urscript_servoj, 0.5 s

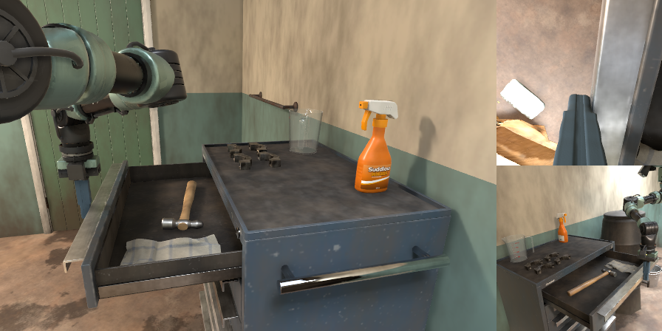R joints -57 86 -104 78 -91 75 46, 6 490 60, 0 0 -100, 100 0 0, 0. Torso joints 642. Camera 205 -278 405, 24 92 -30, 97 -25 2
servoj([-1.0015, 1.4966, -1.8205, 1.3681, -1.5946, 1.3073, 0.8089])
rq_move(255)
set_torso([0.642])

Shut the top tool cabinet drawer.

servoj([-0.8506, 1.5062, -1.8324, 1.3800, -1.5875, 1.3007, 0.6701])
